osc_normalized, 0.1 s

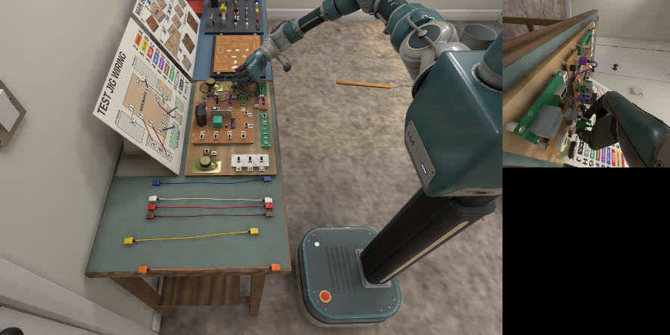R 482 -494 839, 84 -2 -55, 9 99 10, 4, tips 15 33 124, 18 58 126, 7 45 63, -10 43 56, -22 42 51. Base. Camera 455 369 1550, -3 -57 -82, -100 3 1

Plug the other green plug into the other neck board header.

[0.000, 0.000, 0.000, 0.000, 0.000, 0.000, 1.00, 0.000, 0.000, 0.000, 0.000, 0.000, 0.000, 0.000, 0.000, 0.000, 0.000, 0.000, 0.000, 0.000, 0.000, 0.000, 0.000, 0.000, 0.000]
